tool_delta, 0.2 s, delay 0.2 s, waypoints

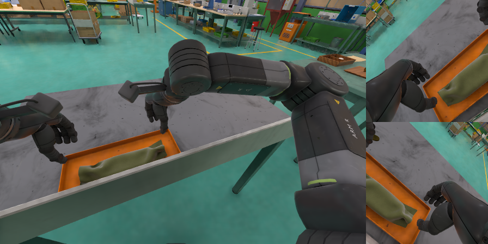R -58 297 304, -1 100 -5, -57 4 82, 46, tips 15 16 124, 21 77 125, 4 77 125, -12 78 122, -28 80 109. L -267 297 205, 6 100 -3, 25 -4 -97, 46, tips 15 -16 125, 21 -78 125, 4 -78 125, -12 -78 121, -27 -80 109. Base. Camera 430, 4 68 73, 100 -6 0

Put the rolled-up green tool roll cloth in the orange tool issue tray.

R469496435491501508501t500500500i500500500m500502500r500500500l500500500 L470504438509500492501t500500500i500500500m500500500r500500500l500500500 B500500500
